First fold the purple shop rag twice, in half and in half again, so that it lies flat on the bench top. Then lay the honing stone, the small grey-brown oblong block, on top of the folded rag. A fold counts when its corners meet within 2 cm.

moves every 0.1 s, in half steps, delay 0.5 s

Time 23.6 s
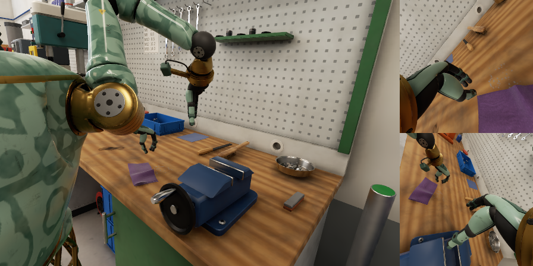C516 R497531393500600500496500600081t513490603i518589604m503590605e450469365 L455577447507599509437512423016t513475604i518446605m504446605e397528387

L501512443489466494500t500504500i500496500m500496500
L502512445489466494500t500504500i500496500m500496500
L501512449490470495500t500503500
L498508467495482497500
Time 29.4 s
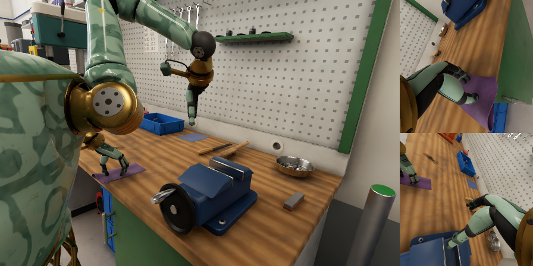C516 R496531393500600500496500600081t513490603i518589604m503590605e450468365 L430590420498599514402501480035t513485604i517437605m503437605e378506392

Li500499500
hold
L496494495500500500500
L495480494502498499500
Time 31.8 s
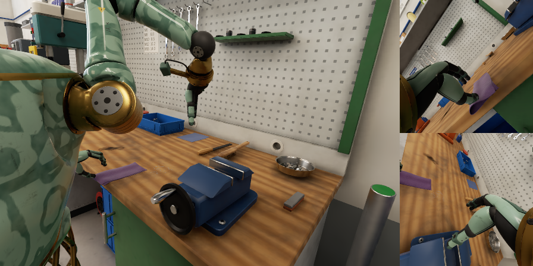C516 R496531393500600500496500600081t513490603i518589604m503590605e451468365 L419585413547570554453572449035t513485604i518436605m503437605e339543377

L515510514503500497500
L516504515m500501500
L512498511t500498500i500501500
L504494502t500494500i500504500m500502500
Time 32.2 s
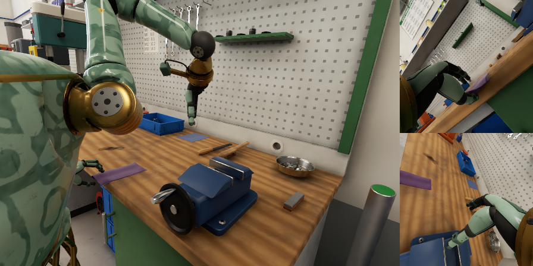C516 R496531393500600500496500600081t513490603i518589604m503590605e451468365 L419592412553559561462581456035t513485604i518436605m503437605e343552374

L499494496t500495500i500505500m500505500
L496494495t500496500m500505500
L496494495t500497500i500504500m500505500
L499494496t500497500i500504500m500505500
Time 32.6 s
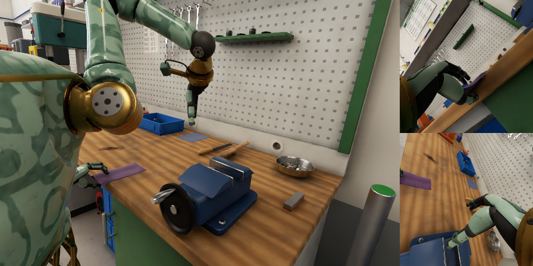C516 R496531393500600500496500600081t513490603i518589604m503590605e451468365 L422593416554557562463582457035t513485604i518437605m503437605e347553375

L497496497t500496500i500504500
L496498495t500501500i499500500m500501500
Lt500496499i500503499m500502499
Lt500498500i500502500m500501500
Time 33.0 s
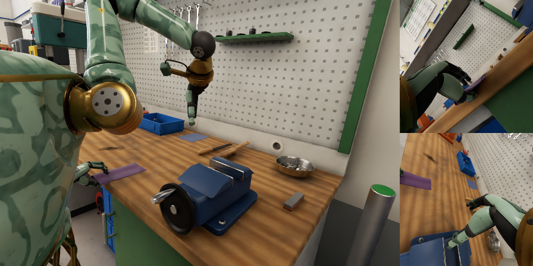C516 R496531393500600500496500600081t513490603i518589604m503590605e451468365 L422592415554557562463582457024t513479604i518442605m503443605e346552375

Lt500496500m500502500
Lt500493498i500504499m500502499
Lt500501500i500499500m499500500
Lt500502500i500499500m500499500
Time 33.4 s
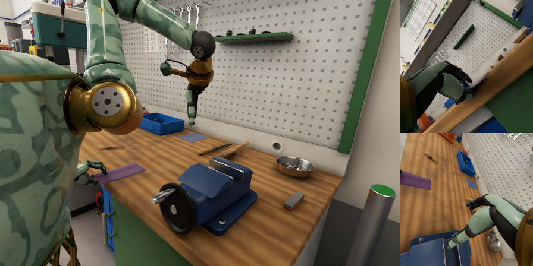C516 R496531393500600500496500600081t513490603i518589604m503590605e451468365 L421592415554557562463582457019t513477604i517445605m504446605e345552375

Lt500503501i500498501
L502500499
hold
hold
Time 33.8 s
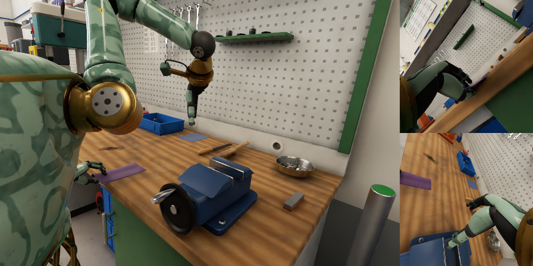C516 R496531393500600500496500600081t513490603i518589604m503590605e451468365 L421592415554557562463582457011t513472603i518448604m503448604e345552375

Li500501500
Lt500496500i500505500m500504500
Li500505500
Lt500496500i500506500m500504500
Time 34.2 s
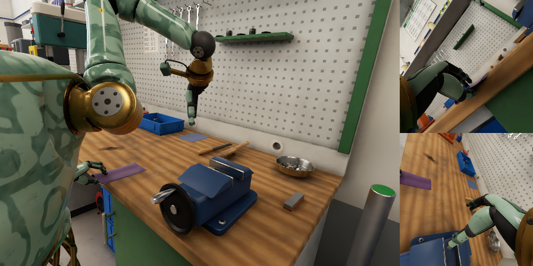C516 R496531393500600500496500600081t513490603i518589604m503590605e451468365 L421592415554557562463582457016t513475604i518446605m504447605e346552375

Lt500496500i500506500m500505500
Li500506500
Lt500496500i500506499m500505500
Lt500496500i500507499m500505500
Lt500495500m500505500
Li500506498m500506499
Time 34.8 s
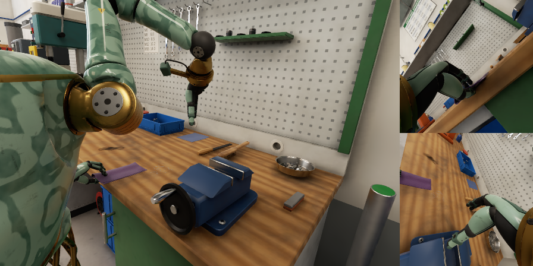C516 R496531393500600500496500600081t513490603i518589604m503590605e451468365 L421592415554557562463582457007t513471604i518452606m504451605e346552375

Lt500498499i500502499m500507499
Lt500493498i499504499m500503498
Lt500492498
hold
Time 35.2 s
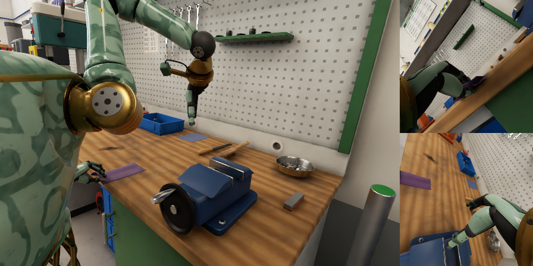C516 R496531393500600500496500600081t513490603i518589604m503590605e451468365 L421592415554557562463582457002t513470605i518456606m503455606e346552375

hold
hold
L500500500498500501500
L504492505489500512500
L507482508479500521500
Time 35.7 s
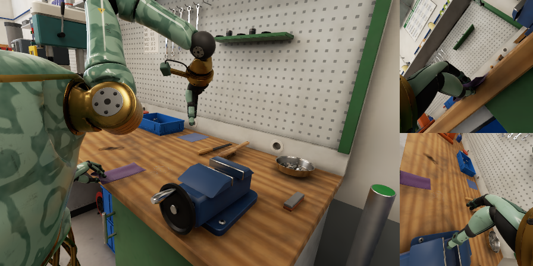C516 R496531393500600500496500600081t513490603i518589604m503590605e451468365 L421592415554557562463582457001t512470606i518457606m503456606e346552375

L509478508474500522500
L511478509474500522500
L511478509473500524500
L512480508473500524500
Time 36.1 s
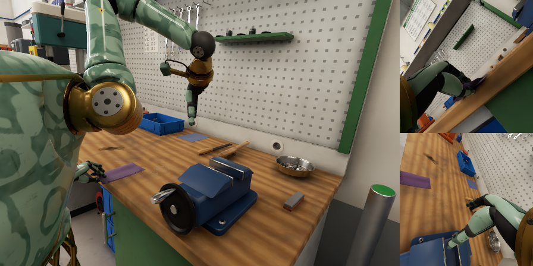C516 R496531393500600500496500600081t513490603i518589604m503590605e451468365 L422592415553559561461581455001t512470606i518457606m503456606e345551376

L514480509473500524500e526440536
L512482511473500524500
L513482512473500524500
L515480514473500524500
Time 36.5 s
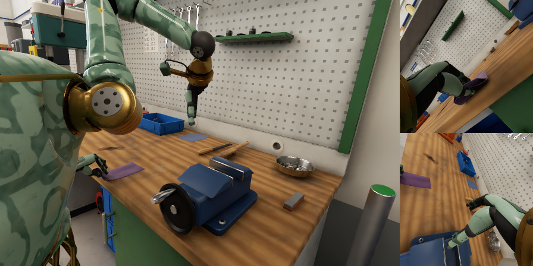C516 R496531393500600500496500600081t513490603i518589604m503590605e451468365 L423588417541578547449563441001t512470606i518457606m503456606e345540382

L516480515473498524500
L516482518471498525500
L516484518471500525500
L516482518473498524500e586428489
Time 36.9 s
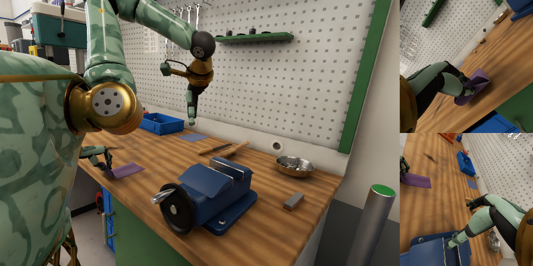C516 R496531393500600500496500600081t513490603i518589604m503590605e451468365 L426584419525592529439539431001t512470606i518457606m503456606e352525390

L514482517477498520500e576456487
L514482517482498516500e550492494
L511486509485498513500e525516502
L503496497490500506500e510518505
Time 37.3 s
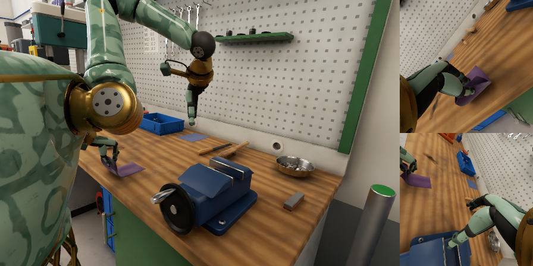C516 R496531393500600500496500600081t513490603i518589604m503590605e450468365 L429580423507599509434511426001t512470606i518457606m503456606e367506392

hold
hold
hold
hold
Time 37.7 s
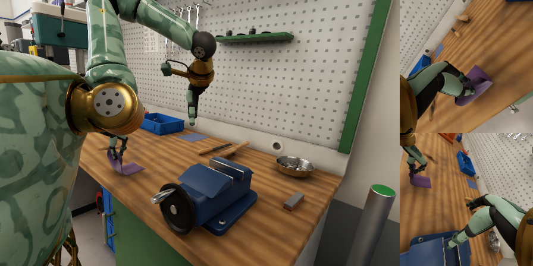C516 R497531393500600500496500600081t513490603i518589604m503590605e450469365 L433576427492599493435490425001t512470606i518457606m503456606e379501391

hold
L496502493
hold
hold
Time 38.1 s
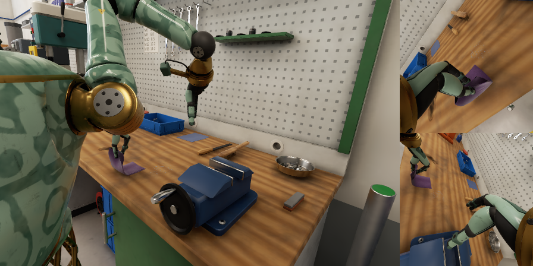C516 R496531393500600500496500600081t513490603i518589604m503590605e450468365 L433576427491599490435486425001t512470606i518457606m503456605e379502391

hold
hold
L509506511497496503500
L520512525494492505500
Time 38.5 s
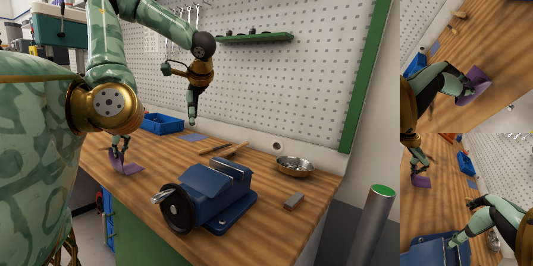C516 R497531393500600500496500600081t513490603i518589604m503590605e450468365 L433576427491599490435486425001t512470606i518457606m503456605e379502391

L522516528494492505500
L521516527495492504500
L520516525498494501500
L516516521502496499500
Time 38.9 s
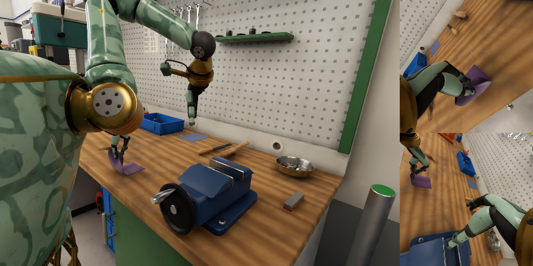C516 R496531393500600500496500600081t513490603i518589604m503590605e450468365 L434577428490599489436485424001t512470606i518457606m503456605e380504391

L513518518503498497500
L510518515505500496500
L508516512508500493500
L505516509510500494500
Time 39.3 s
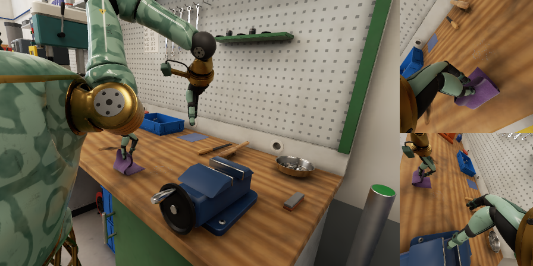C516 R497531393500600500496500600081t513490603i518589604m503590605e450468365 L439580435488598484441480422001t512470606i518457606m503456605e388515391

L502516506510500494500
L502514506510500494500
L500508500
hold
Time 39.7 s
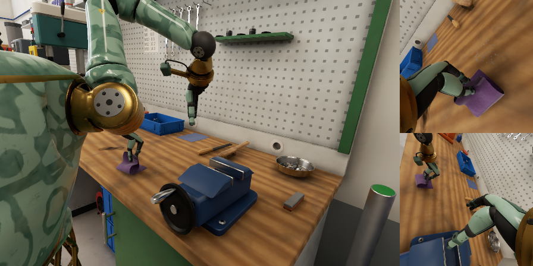C516 R497531393500600500496500600081t513490603i518589604m503590605e450468365 L442584440491599487441484421001t512470606i518457606m503456605e395523389

hold
hold
hold
L493498492
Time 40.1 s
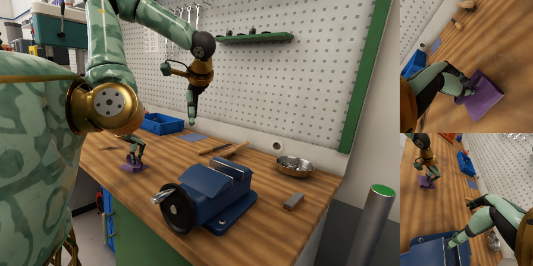C516 R496531393500600500496500600081t513490603i518589604m503590605e450468365 L444588442494600493441491420001t512470606i518457606m503456606e396526388

hold
hold
L493498492
hold
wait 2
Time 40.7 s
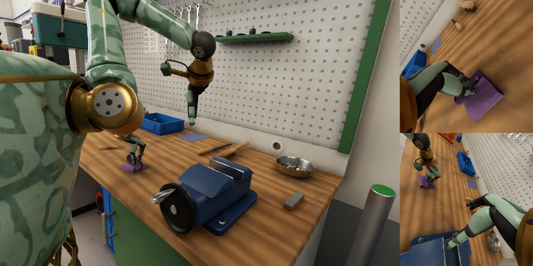C516 R497531393500600500496500600081t513490603i518589604m503590605e450468365 L444588442494600493441491420001t512470606i518458606m503456606e395526388

L497496497502500499500
L499496498t501495498i500500499m500500499
L500498497t501501499i500493500m500494500
L500498497502500499500t500498499i500496500m500497500
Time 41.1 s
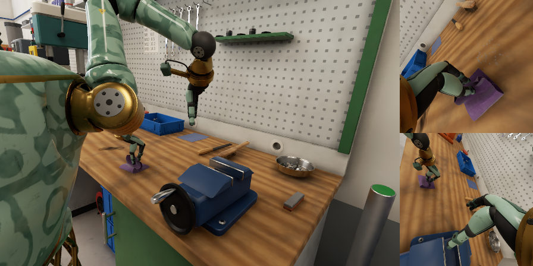C516 R497531393500600500496500600081t513490603i518589604m503590605e450468365 L443588442494600493441491420001t512470606i518458606m503456606e395525389

L497496497503500497500t500506499i500489499m501491500
L496496498505500496500i500492500
L500496503508500493500t500505500i500494500m500495500
L505494509512500492500i500498500
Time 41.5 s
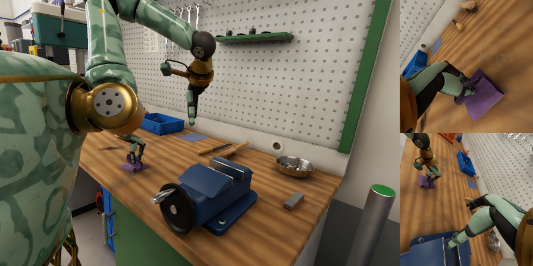C516 R497531393500600500496500600081t513490603i518589604m503590605e450468365 L444587443495600493441491420001t512470605i518457606m503456605e396527387

L508492509513500491500
L507490508512500489500
L502478506508500493500
L500464503503500497500
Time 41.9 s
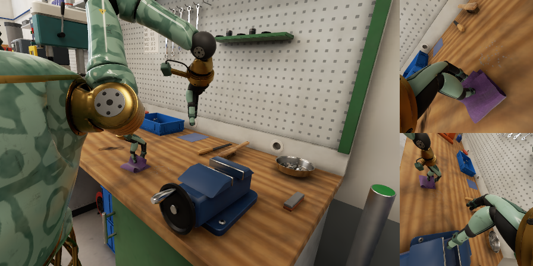C516 R497531393500600500496500600081t513490603i518589604m503590605e450468365 L445587444497600496440495420014t512474604i518447605m504447605e396527387

L499456498
L497456497
L496470493
hold
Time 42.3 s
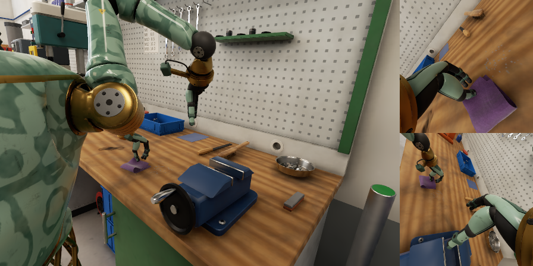C516 R497531393500600500496500600081t513490603i518589604m503590605e450468365 L447585448503600504440505420016t512475605i518446605m503447605e397528387

hold
L495500494
hold
hold
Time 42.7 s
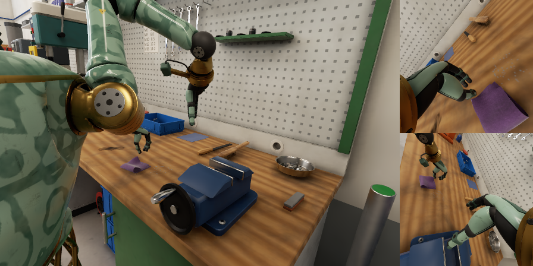C516 R497531393500600500496500600081t513490603i518589604m503590605e450468365 L448577449504600505441506420016t512475605i518446605m503447605e396523388

hold
hold
hold
L494498490
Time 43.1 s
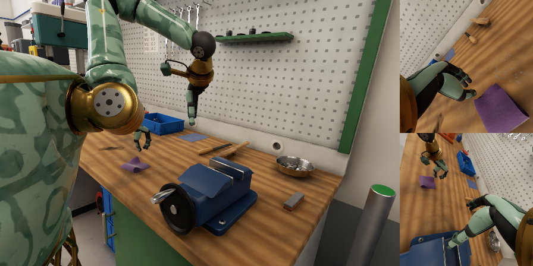C516 R496531393500600500496500600081t513490603i518589604m503590605e450468365 L448576450504600505441506420016t512475605i518446605m503447605e396523388

hold
L493498492
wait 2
L492500485499484498500t500504500i500496500m500495500
L486504478496470495500m500496500e481474509
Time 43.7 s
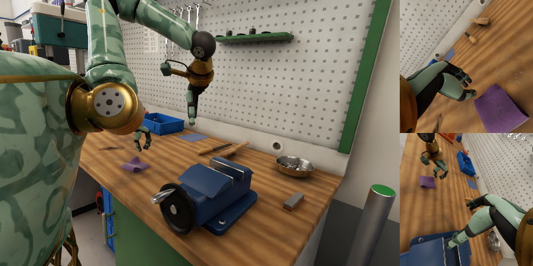C516 R497531393500600500496500600081t513490603i518589604m503590605e450468365 L448576449504600505440506420016t512475605i518446605m503447605e395522388

L482506476496464495500t500508500i500492500m500492500e487476506
L482506479496464493500t500503500i500497500m500497500e496478501
L484504479496464493500t500509500i500491500m500491500e500486500
L486504478496464493500t500503500i500498500m500497500e500498503
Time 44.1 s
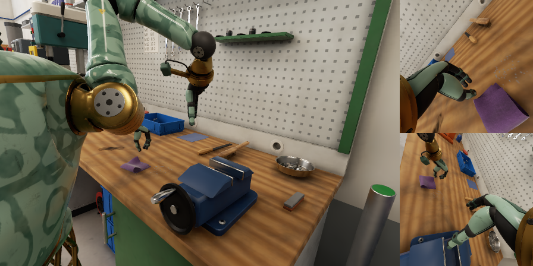C516 R497531393500600500496500600081t513490603i518589604m503590605e450468365 L448576449504600505442506419016t512475605i518446605m503446605e395521389

L486506481496462493500t500511500i500490500m500490500e501504502
L486506481496462493500t500503500i500498500m500498500e498508501
L484506479496464495500t501510500i500490500m500491500e498512501
L486506481496468495500t501508500i500492500m500492500e498516501
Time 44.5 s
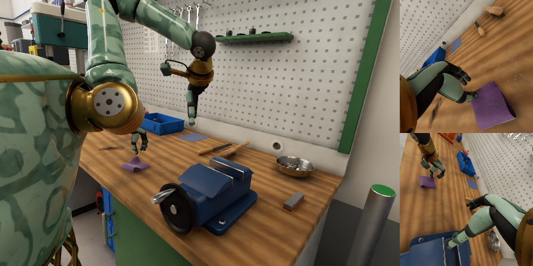C516 R496531393500600500496500600081t513490603i518589604m503590605e450468365 L445578445507600504465506406029t512481605i518439605m503440605e392514390

L491504487497480497500e495526504
Re502502506 L496502493e488538505
Le487544503
Le490544501
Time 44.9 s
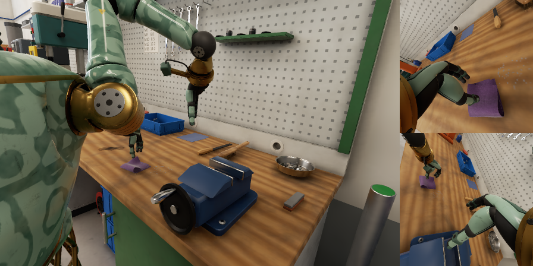C516 R497531393500600500496500600081t513490603i518589604m503590605e450468365 L443579442511599504493504400044t512489605i518432605m503432606e391515390

Le493544498
Le495546494
Le501546492
L496502495500498497500t500503500i500498500m500497500e501538492
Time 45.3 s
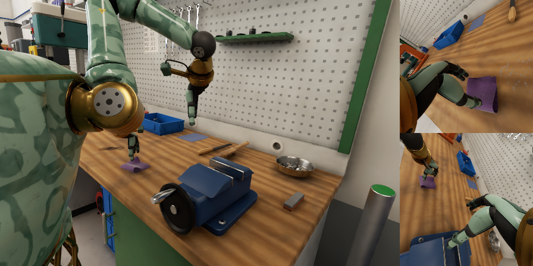C516 R497531393500600500496500600081t513490603i518589604m503590605e450469365 L442580440512599503505503400059t513497605i518424605m503424606e389521391

L493508492500490497500
L494514490499486498500i500498500
L495520491
L497522497500496500500
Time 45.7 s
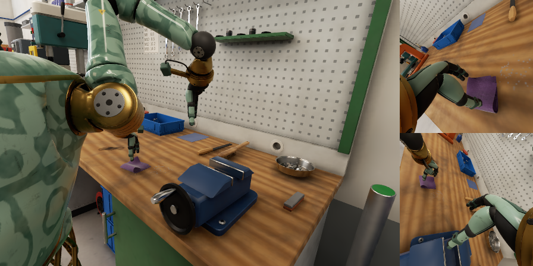C516 R496531393500600500496500600081t513490603i518589604m503590605e450468365 L442580440512599503505503400060t513497605i518424605m503424606e387531390

L498516501502494499500
L498510501502492499500
L498508501500490500500
L498508501500490500500
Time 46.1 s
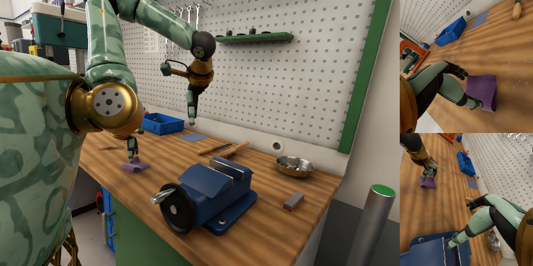C516 R497531393500600500496500600081t513490603i518589604m503590605e450468365 L441583439513599503512502401065t513500605i518422605m503422606e387534389

L497508503500490500500
L498508504500492500500
L500508503500492500500
L498508501502490499500
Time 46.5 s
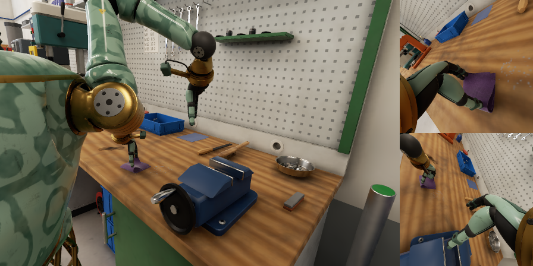C516 R497531393500600500496500600081t513490603i518589604m503590605e450468365 L441586440513599504517502402065t513500605i518422605m503421606e390535388

L496508498
L493506495500496500500
L493504495
L495498497t499499500
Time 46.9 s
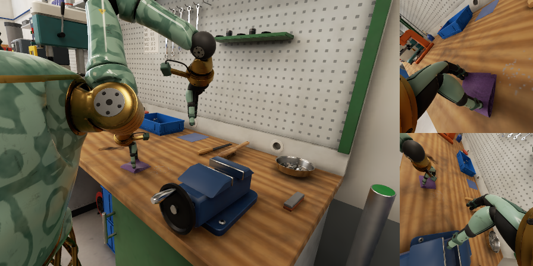C516 R497531393500600500496500600081t513490603i518589604m503590605e450468365 L442588442513599505524502403065t513500605i518422605m503421606e395536386

L497486497
L499474498
L497466497
L496464495
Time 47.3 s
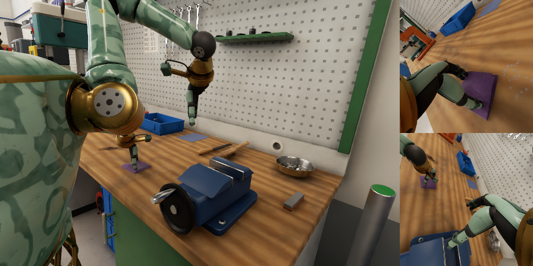C516 R497531393500600500496500600081t513490603i518589604m503590605e450468365 L442590442513599505529502404066t513500605i518422605m503421606e397536385

L495466494
L496470493
L496484495
hold
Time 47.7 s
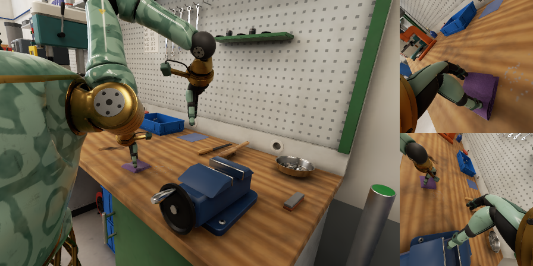C516 R497531393500600500496500600081t513490603i518589604m503590605e450469365 L442586443513599505529501404065t512500605i518422605m503421606e396534386

hold
hold
hold
hold
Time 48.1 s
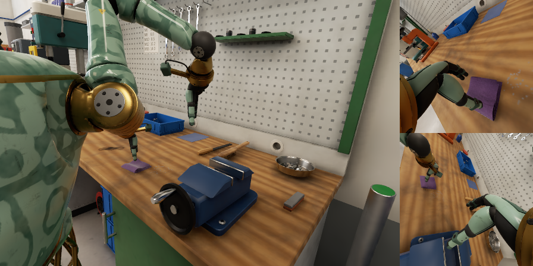C516 R496531393500600500496500600081t513490603i518589604m503590605e450468365 L442579442513599506529502404065t512499605i518422605m503421606e394531388

L497498497
hold
L497500497
hold
hold
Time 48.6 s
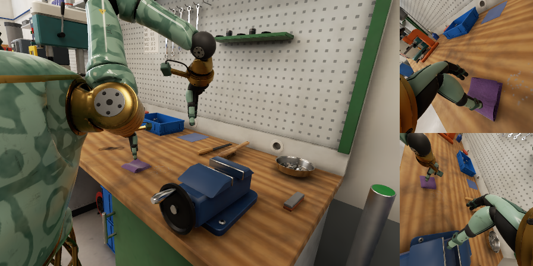C516 R497531393500600500496500600081t513490603i518589604m503590605e450468365 L442579443513599506529502404065t512499605i518422605m503421606e395531387

R521510503503516500500t500501501i500499501m500498500 L481472490
R546520510504532502500t500503501m500499500 L464446483500502503500t500501500i500499500
R556522512504536502500t500507502i500496501m500498500 L446454478e436490524
R556522512504536502500t500508501i500494500m500493500 L431472473498502504500e426502519
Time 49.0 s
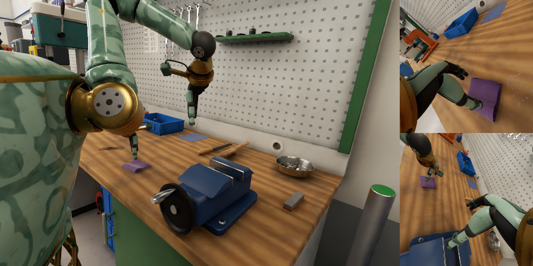C516 R497531393500600500496500600081t513490603i518589604m503590605e450468365 L442579443513599506529502404065t512499605i518422605m503421606e395531387

R556524512506536500500t500506500i500491500m500488500 L423480469497502505500
R555524511506536500500t500507499i500492499m500488500 L423482469497502505500
R555522511504538499500t500503500i500499500m500499500 L424482468497502505500
R556524510504538499500t500506500i500498500m500499500 L424482468497502505500t500501500i500499500m500499500
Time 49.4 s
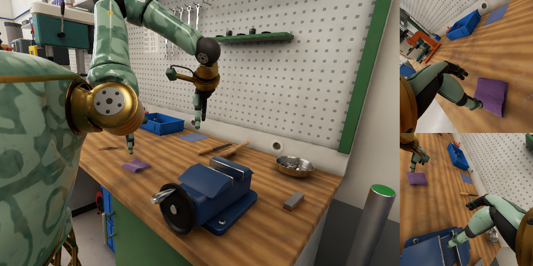C516 R507535396498600503518498598080t513494605i518584606m503588605e456469369 L434571440511599505528502404066t512500605i518421605m503421606e385529391

R556526507506538500500t500504500i500497500m500496500 L426482469497502505500
R554526504506536500500t500508500i500490500m500489500 L426482469498502504500e436498487
R543524500504536502500t500504500i500496500m500495500 L426482469498502504500
R533520498504538502500t500504500i500496500m500495500 L423484469497502505500m500499500
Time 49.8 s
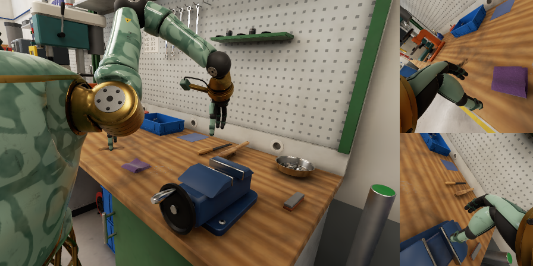C516 R518540399499600506541495591063t513501604i518576605m503577605e463472374 L420568434508600504526502403066t512500605i518421605m503421606e367528393

R529516496506538500500t500499500i500500499m500499500 L423484469498502507500
R527516495504536499500t500504500i500497500m500498500 L426482469498502507500i500499500
R527518495504536499500t500502500i500498500m500498500 L426482469497502505500e443494465
R526518493506536500500t500503500i500498500 L431484473497502505500
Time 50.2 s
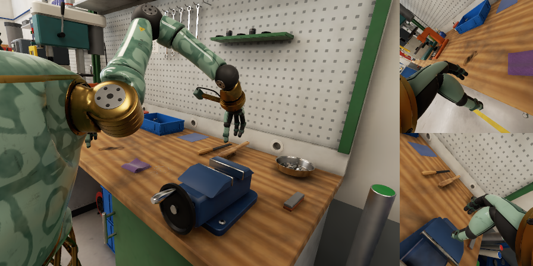C516 R529546400499600509565493576050t513508605i518570606m503571605e470477379 L404564428505600503524501403068t512501605i518420605m503421606e352527390

R527518492504536502500t500508499i500494499m500496499 L457490481
R527518492504536502500t500501500i501500500m500499500 L485496492
R527518492504536502500i500501500
R527520492504536502500
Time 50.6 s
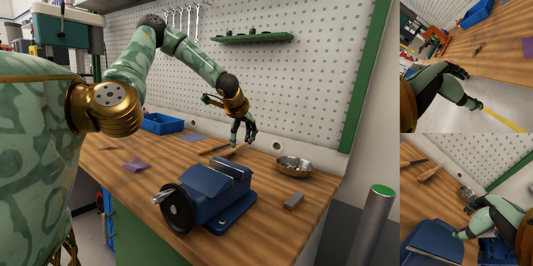C516 R536550400502599513584492554046t513510605i518568605m503569605e471481383 L387560421502600501522501402069t512501605i518420605m503420606e338524383

R526520490506536500500t500498500m500501500
R525518489506536500500
R525518489504536502500e526504493
R525518489504536502500e544490475
